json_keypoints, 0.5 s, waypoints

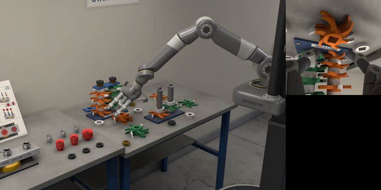R 702 442 88, 52 16 -84, -23 97 3, 62, tips 0 -44 176, 30 124 157, 0 42 178, -30 124 157. Base. Camera -705 1824 903, 63 -70 -35, -74 -67 1
{"arm": {"points": [639.5, 423.5, 189.0, 711.8, 402.1, 86.9, 692.4, 482.0, 89.6], "thumb": [0.0, -44.0, 175.6], "index": [30.3, 124.2, 157.2], "middle": [0.0, 41.6, 178.2], "ring": [-30.3, 124.2, 157.0]}, "base": [0.0, 0.0, 0.000]}

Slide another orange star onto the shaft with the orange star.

{"arm": {"points": [638.8, 424.1, 148.4, 710.0, 407.1, 46.5, 692.8, 478.3, 49.0], "thumb": [0.0, -39.0, 175.6], "index": [30.3, 124.3, 157.1], "middle": [0.0, 36.6, 178.2], "ring": [-30.3, 124.1, 157.2]}, "base": [-0.2, 0.0, 0.000]}
